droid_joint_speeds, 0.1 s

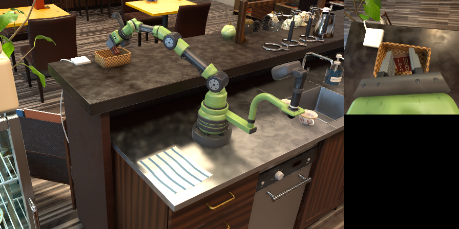R joints 64 53 35 -23 50 0, 225 -509 1127, 22 -73 -65, -96 -30 0, 35. Camera 971 1003 1695, -52 -70 -49, -82 58 4

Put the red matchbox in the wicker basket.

[-0.01, 0.21, -0.21, -0.03, 0.16, -0.05, 1.00]
